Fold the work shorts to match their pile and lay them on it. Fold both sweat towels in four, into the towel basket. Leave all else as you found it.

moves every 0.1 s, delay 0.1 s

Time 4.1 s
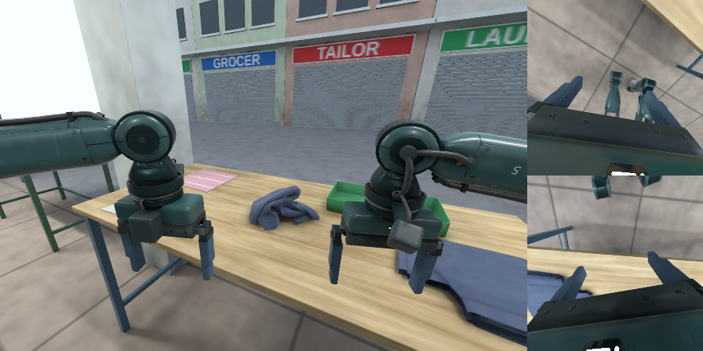C520 R542569314500600500401500514110e606524277 L461566317500600499599500486110e392519290 E509519

hold
E490503
E466509
E432519
E399528
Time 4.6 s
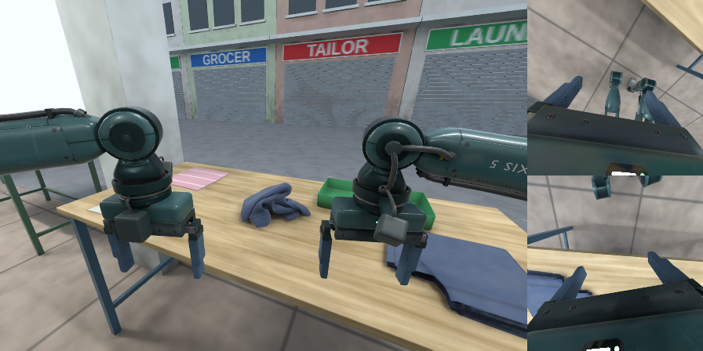C521 R536568317500600500400500507110e602524285 L455566314500600499600500493110e388519283 E504521

E376535
E369537
E378534
E404526
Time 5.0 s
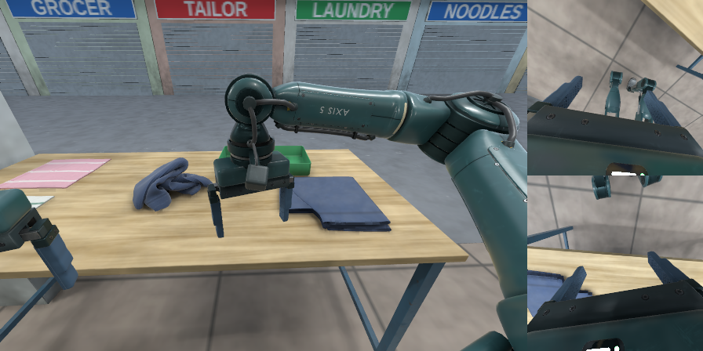C529 R488565324500600500409500458110e562520328 L418562282500600499591500542110e374515222 E476529

E441516
hold
hold
hold
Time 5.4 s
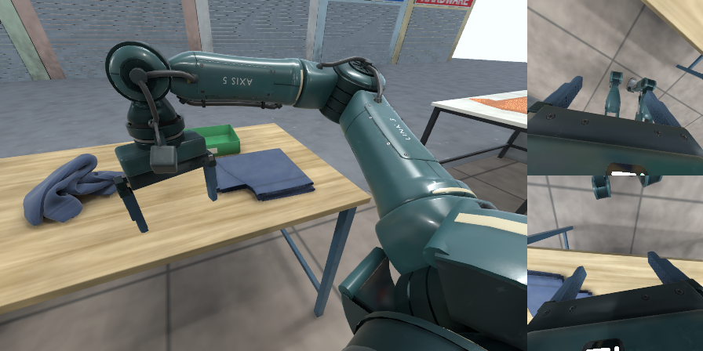C533 R463563318500600500423500436110e533519341 L407561260500600500577500564110e380514191 E460533

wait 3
E501500
E515500
E540500
E573500
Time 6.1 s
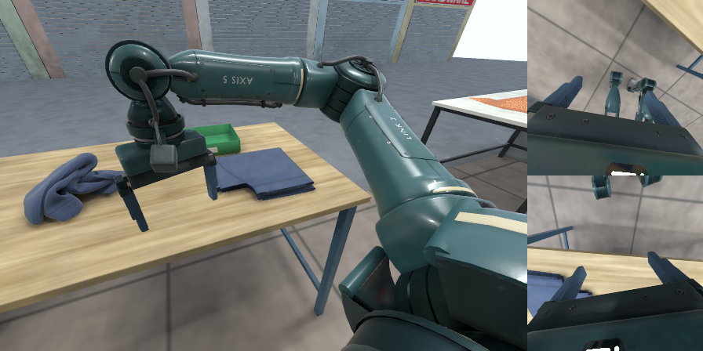C533 R465563319500600500422500437110e536519340 L407561262500600500578500563110e379514193 E462533

E605500
E632500
E649500
E655500
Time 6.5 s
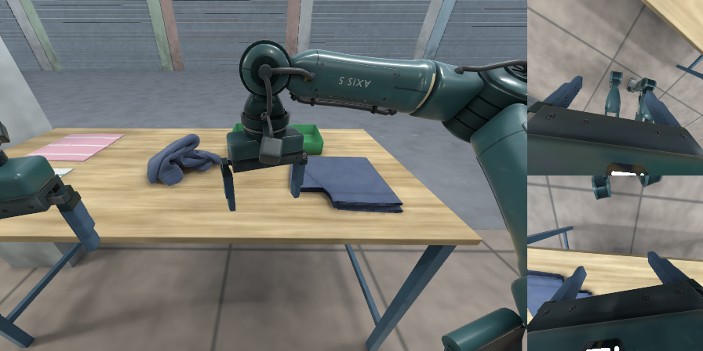C533 R507563325500600500403500477110e581519314 L431561298500600499597500523110e376514248 E487533

E650500
E636500
E611500
E578500
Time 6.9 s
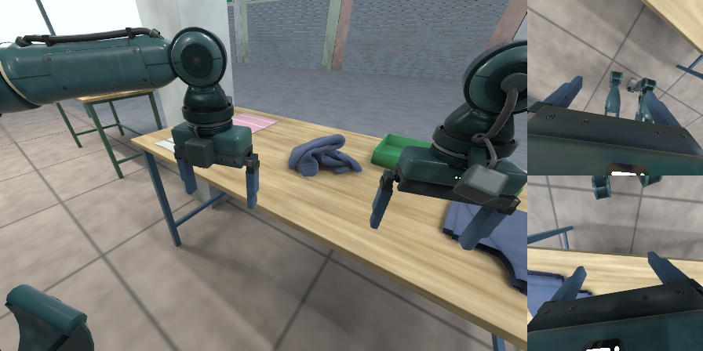C533 R563563301500600500408500538110e616519249 L485561324500600499592500462110e411514316 E523533

hold
hold
hold
hold
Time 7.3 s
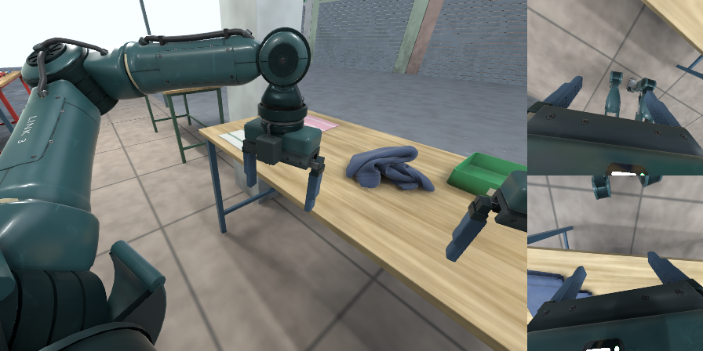C533 R577563287500600500417500556110e618519225 L505561325500600499583500444110e431514332 E535533

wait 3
E495505
E474525
E442555
E411585
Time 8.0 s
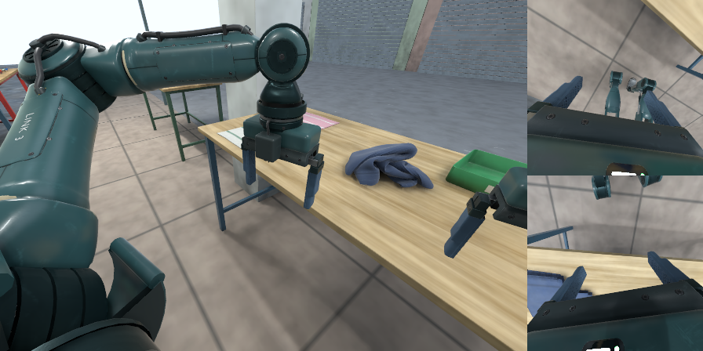C534 R575563289500600500416500554110e618518228 L503560325500600499584500446110e429513330 E533534

E392602
E393601
E414581
E447550
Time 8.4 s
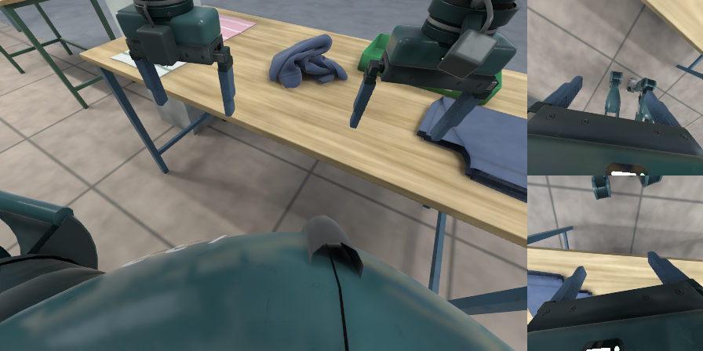C556 R545555318500600500402500518110e608510278 L464552323500600499598500482110e394505299 E511556

hold
hold
hold
hold
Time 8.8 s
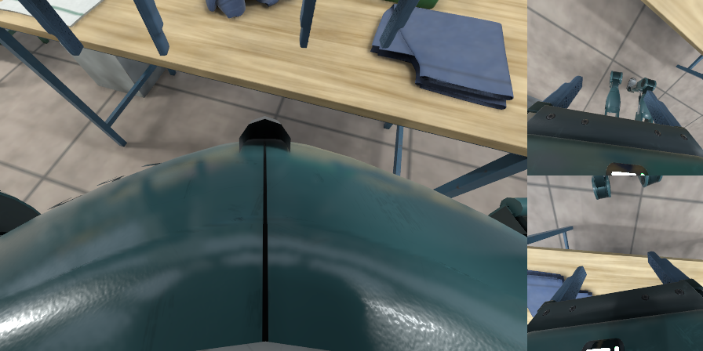C566 R529552328500600500400500499110e598507300 L448549318500600499600500500110e384502282 E500566

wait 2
E500495
E500476
E500447
E500421
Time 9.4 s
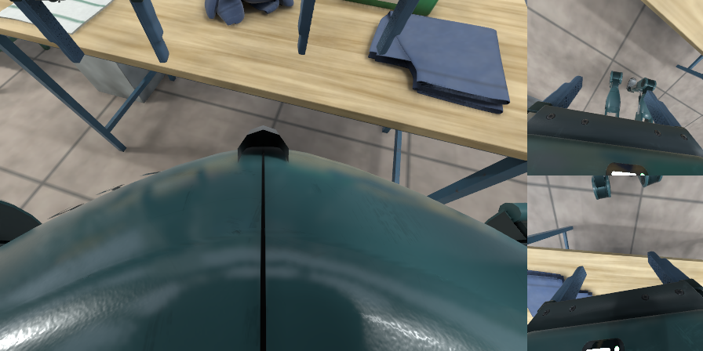C563 R529553327500600500400500499110e598508300 L448550317500600499600500501110e384503281 E500563

E500413
E500428
hold
hold
